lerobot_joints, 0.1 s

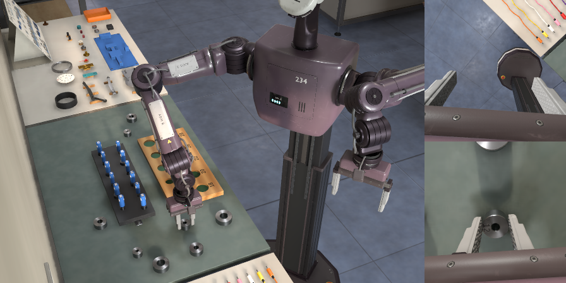R joints 79 47 -114 101 -59 -13 87, 417 -223 3, 0 -1 -100, 82 -58 1, 37. L joints 162 47 -147 108 -84 41 130, 428 322 400, 0 0 -100, 0 -100 0, 110. Torso joints 879. Base. Camera 1445 519 1350, -67 -41 -62, -51 86 -1
{"right_j1.pos": 79.4, "right_j2.pos": 47.0, "right_j3.pos": -114.5, "right_j4.pos": 100.5, "right_j5.pos": -59.3, "right_j6.pos": -13.3, "right_j7.pos": 86.7, "right_grip.pos": 34, "left_j1.pos": 161.9, "left_j2.pos": 47.3, "left_j3.pos": -146.6, "left_j4.pos": 107.9, "left_j5.pos": -84.0, "left_j6.pos": 40.6, "left_j7.pos": 129.6, "left_grip.pos": 100, "t1.pos": 879.4, "forward.pos": 0.0, "left.pos": 0.0, "turn_left.pos": 0.0}

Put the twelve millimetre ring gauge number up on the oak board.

{"right_j1.pos": 80.4, "right_j2.pos": 48.0, "right_j3.pos": -114.1, "right_j4.pos": 102.0, "right_j5.pos": -60.5, "right_j6.pos": -13.0, "right_j7.pos": 87.2, "right_grip.pos": 0, "left_j1.pos": 162.0, "left_j2.pos": 47.4, "left_j3.pos": -146.6, "left_j4.pos": 108.0, "left_j5.pos": -84.0, "left_j6.pos": 40.6, "left_j7.pos": 129.6, "left_grip.pos": 100, "t1.pos": 879.4, "forward.pos": 0.1, "left.pos": 0.1, "turn_left.pos": 0.0}
